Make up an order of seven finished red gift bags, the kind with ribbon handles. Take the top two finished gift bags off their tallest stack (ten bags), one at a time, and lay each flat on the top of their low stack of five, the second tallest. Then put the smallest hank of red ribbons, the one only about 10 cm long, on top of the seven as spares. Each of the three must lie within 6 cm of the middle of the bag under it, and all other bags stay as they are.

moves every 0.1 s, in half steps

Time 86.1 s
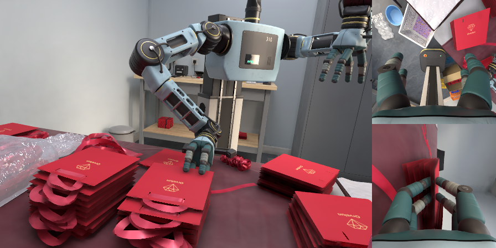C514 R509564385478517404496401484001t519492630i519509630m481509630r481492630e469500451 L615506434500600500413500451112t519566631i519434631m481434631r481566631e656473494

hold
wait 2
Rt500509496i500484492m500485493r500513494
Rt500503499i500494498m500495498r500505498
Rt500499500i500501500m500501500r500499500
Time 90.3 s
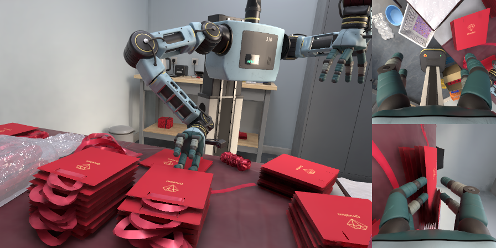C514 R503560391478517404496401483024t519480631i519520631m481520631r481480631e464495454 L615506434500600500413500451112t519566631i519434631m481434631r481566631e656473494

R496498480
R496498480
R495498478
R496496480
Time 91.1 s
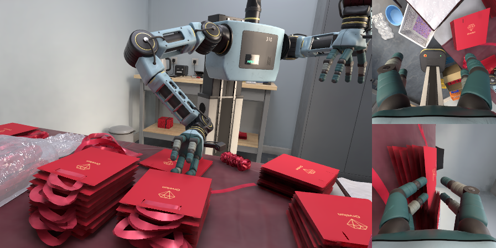C514 R501560385478517404496401483024t519480631i519520631m481520631r481480631e464494454 L615506434500600500413500451112t519566631i519434631m481434631r481566631e656473494

hold
hold
hold
R502498504
R501498508
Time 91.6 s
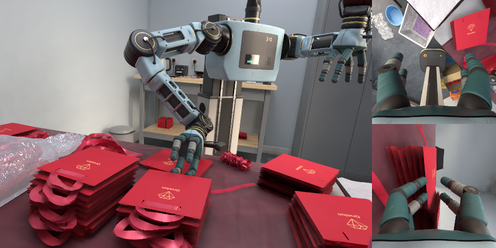C514 R501560385478517404496401483024t519480631i519520631m481520631r481480631e464494454 L615506434500600500413500451112t519566631i519434631m481434631r481566631e656473494

R501498513
R499498518500502500500
R497496523
R493496525500504500500
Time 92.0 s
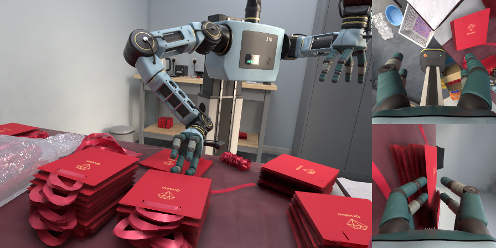C514 R501560387477517404496402483024t519480631i519520631m481520631r481480631e464494454 L615506434500600500413500451112t519566631i519434631m481434631r481566631e656473494

R488496527500504500500
R481496526498506501500
R471496524498506501500
R461496521496508502500
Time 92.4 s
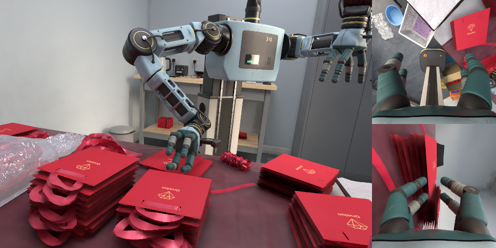C514 R498559391474517405496401484024t519480631i519520631m481520631r481480631e463493455 L615506434500600500413500451112t519566631i519434631m481434631r481566631e656473494

R452496519496508502500
R447496519495510502500
R443498519495510502500
R442498521494510501500
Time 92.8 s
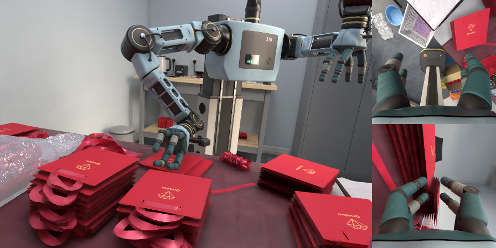C514 R489559394469514406496401486024t519480631i519520631m481520631r481480631e461490457 L615506434500600500413500451112t519566631i519434631m481434631r481566631e656473494

R442498521496508502500
R441498524496508502500
R444498522496508502500
R446498517495508502500
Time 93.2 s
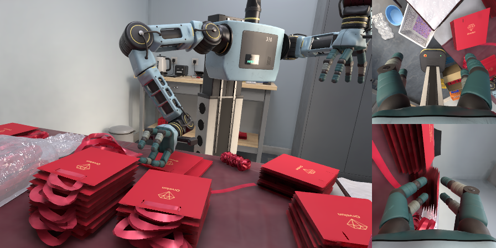C514 R480559397466512407496401488024t519480631i519520631m481520631r481480631e460488459 L615506434500600500413500451112t519566631i519434631m481434631r481566631e656473494

R451498508496508502500
R457500497
R461500487
R467500480
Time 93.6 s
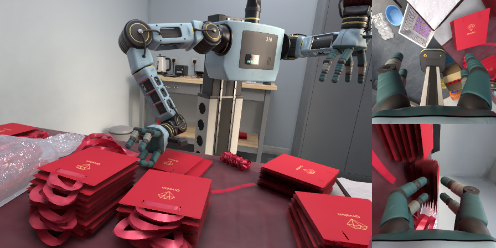C514 R473559397463511408496401490024t519480631i519520631m481520631r481480631e459486459 L615506434500600500413500451112t519566631i519434631m481434631r481566631e656473494

R474498476500502500500
R481498478
R488496479
R492496482
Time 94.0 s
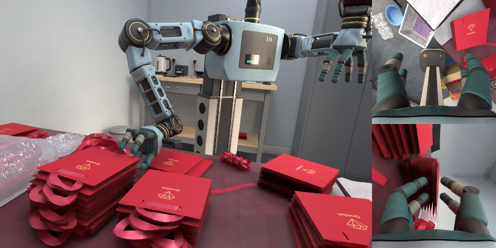C514 R469559392462511408496401490024t519480631i519520631m481520631r481480631e459485460 L615506434500600500413500451112t519566631i519434631m481434631r481566631e656473494

R496496486
R499498492
R498498496
hold
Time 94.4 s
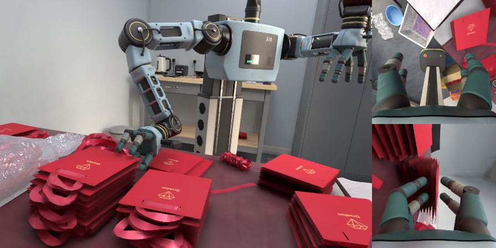C514 R468559391462511408496401490024t519480631i519520631m481520631r481480631e459485459 L615506434500600500413500451112t519566631i519434631m481434631r481566631e656473494

hold
hold
Rt500504500i500496500m500496500r500504500
R500498500
Rt500504500i500496500
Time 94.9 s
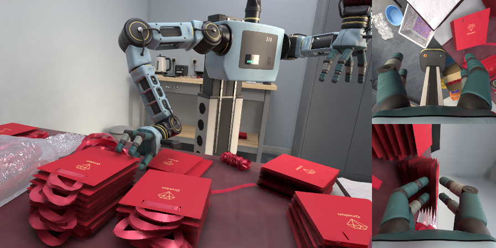C514 R468559390462511408496401490018t519483631i519517631m481517631r481483631e459485459 L615506434500600500413500451112t519566631i519434631m481434631r481566631e656473494

Rt500504500i500496500m500496500r500504500
Rt500504500i500496500m500496500r500504500
Rt500504500i500496500
Rt500504500i500496500m500496500r500504500
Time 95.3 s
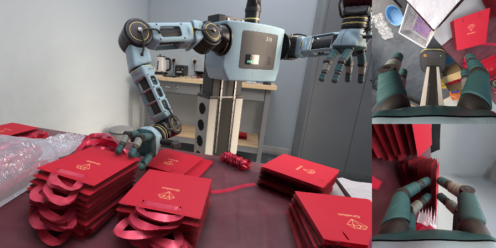C514 R468559390462511408496401490009t519488631i519513631m481513631r481487631e459485459 L615506434500600500413500451112t519566631i519434631m481434631r481566631e656473494

Rt500504500i500496500m500496500r500504500
Rt500500501i500501500r500499500
Rt500502499i500496498m500497499r500504499
Rt500507497i500489496m500491496r500510496
Rt500511494i500483492m500485492r500517492
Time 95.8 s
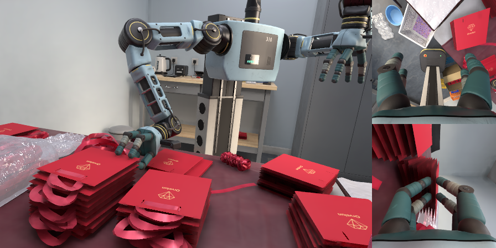C514 R468559390462511408496401490005t519490631i519510630m481510630r481489631e459485459 L615506434500600500413500451112t519566631i519434631m481434631r481566631e656473494

Rt500511495i500483492m500484492r500517492
Ri500485493r500514493
R501496502r500513494
R501494502m500487494
R501492502498500501500
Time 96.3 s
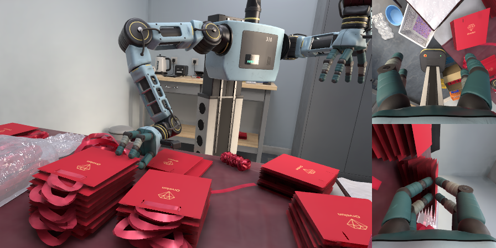C514 R468559390462511408496401490002t519491630i519509630m481509629r481491630e459485459 L615506434500600500413500451112t519566631i519434631m481434631r481566631e656473494

R502490504
R502488504
R502484504498500501500
R502482504
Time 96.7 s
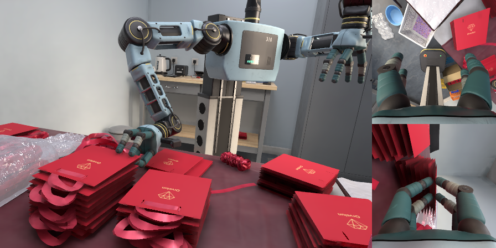C514 R468557390462510408497401491002t519491630i519509630m481509629r481491630e458484460 L615506434500600500413500451112t519566631i519434631m481434631r481566631e656473494

R502480504496500502500
R502480504
R502480504496500502500
R502482504
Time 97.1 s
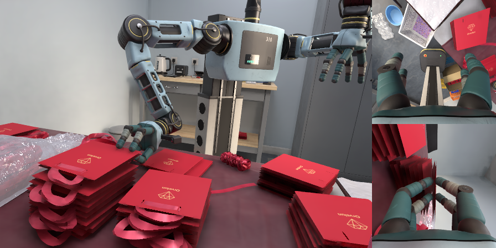C514 R468555391462509408497400492002t519491630i519509630m481509629r481491630e458483460 L615506434500600500413500451112t519566631i519434631m481434631r481566631e656473494

R502484504496500502500
R502488504
R502492504
R502494504
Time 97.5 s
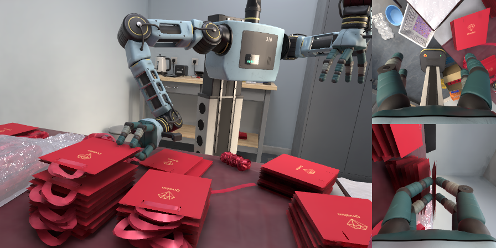C514 R468553391462507408498400493002t519491630i519509630m481509629r481491630e458482461 L615506434500600500413500451112t519566631i519434631m481434631r481566631e656473494

hold
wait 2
R503498501
R504498500
R508498499
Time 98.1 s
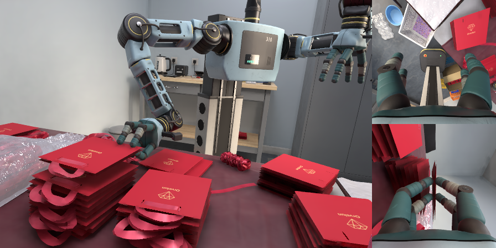C514 R469552391462507408498400493002t519491630i519509630m481509629r481491630e458482461 L615506434500600500413500451112t519566631i519434631m481434631r481566631e656473494

R513496499500498500500
R518496496
R524496496500496500500
R530496493
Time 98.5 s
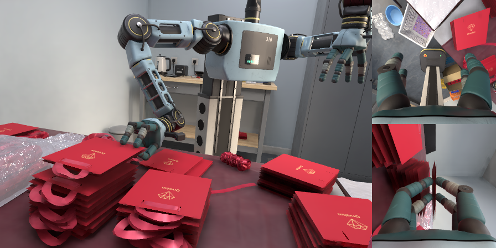C514 R471552390462507408498400493002t519491630i519509630m481509629r481491630e458482460 L615506434500600500413500451112t519566631i519434631m481434631r481566631e656473494

R534496492500496500500
R540496491500496500500
R544496491500494500500
R549496492
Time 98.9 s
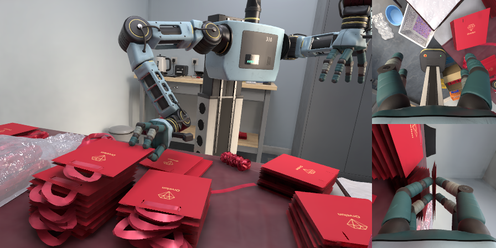C514 R476552388464507407498400493002t519491630i519509630m481509629r481491630e459484459 L615506434500600500413500451112t519566631i519434631m481434631r481566631e656473494

R549496492498494501500
R551496493498494501500
R555496495500492500500
R556498499499492498500
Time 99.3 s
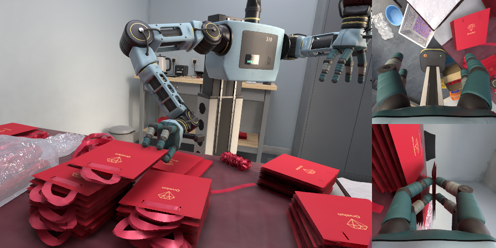C514 R486552386468507406498400493002t519491630i519509630m481509629r481491630e460487458 L615506434500600500413500451112t519566631i519434631m481434631r481566631e656473494

R559498500500492500500
R559500500500490500500
R562500501500490500500
R559500500502490499500
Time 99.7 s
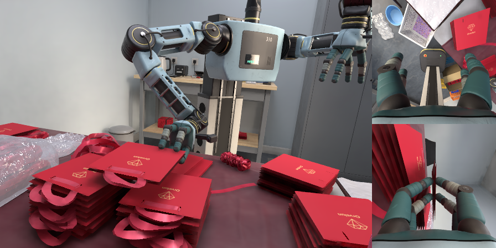C514 R494552386472507404498400493002t519491630i519509630m481509629r481491630e462491456 L615506434500600500413500451112t519566631i519434631m481434631r481566631e656473494

R559500500502492499500e517520484
R556502497502492499500e519520483
R551506497504494498500e521520482
R547514497506494499500
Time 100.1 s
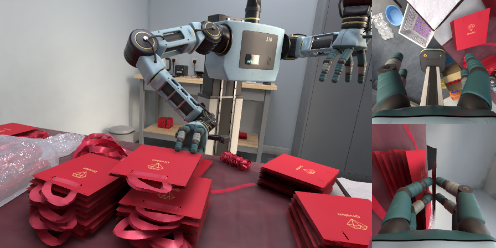C514 R505553385476509403498400491002t519491630i519509630m481509629r481491630e465494453 L615506434500600500413500451112t519566631i519434631m481434631r481566631e656473494

R540522497508496499500
R529528500508498499500
R518528501507498497500
R507528501
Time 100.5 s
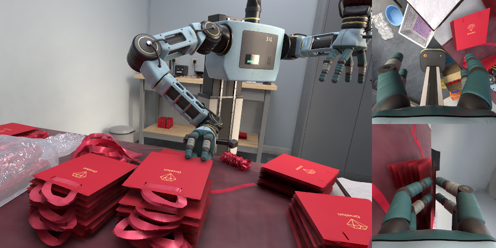C514 R510556385478513403498401488002t519491630i519509630m481509629r481491630e467498452 L615506434500600500413500451112t519566631i519434631m481434631r481566631e656473494

R503528501504500498500
R501526502504500500500
R501522502504500500500i500485493m500486494r500512495
R500516500
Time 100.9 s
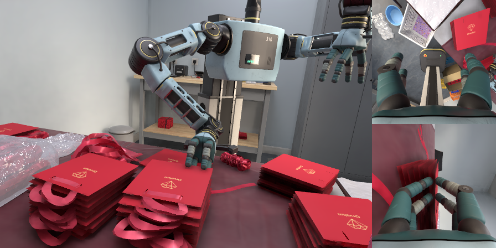C514 R510561385478515404497401485002t519491630i519509630m481509629r481491630e469500451 L615506434500600500413500451112t519566631i519434631m481434631r481566631e656473494

hold
R501504502502500499500
hold
hold
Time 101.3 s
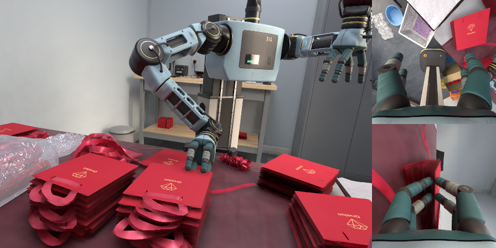C514 R510563384478516404497401484002t519491630i519509630m481509630r481490630e469500451 L615506434500600500413500451112t519566631i519434631m481434631r481566631e656473494

hold
Rt500507497i500489495m500490496r500510496
Rt500502499i500496499m500497499r500503499
Rt500499500i500501500m500501500r500499500
Rt500497500i500503500m500503500r500497500
Rt500496500i500505500m500505500r500496500
Rt500492500i500509500m500509500r500492500
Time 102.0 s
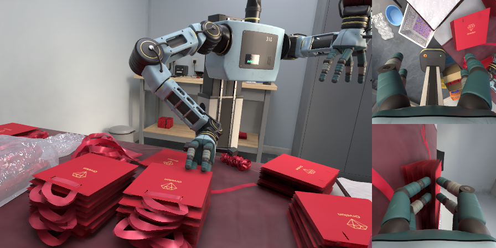C514 R510563384478517404497401484009t519487630i519512630m481512630r481487631e469500451 L615506434500600500413500451112t519566631i519434631m481434631r481566631e656473494

Ri500509500
Ri500506501m500506501
hold
Rm500501501
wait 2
R500498504
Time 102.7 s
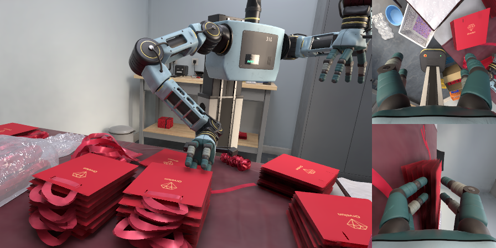C514 R510563384478517404497401484024t519480631i519520631m481520631r481480631e469500451 L615506434500600500413500451112t519566631i519434631m481434631r481566631e656473494

R500498509
R500498515
R500496524500502500500
R498494529
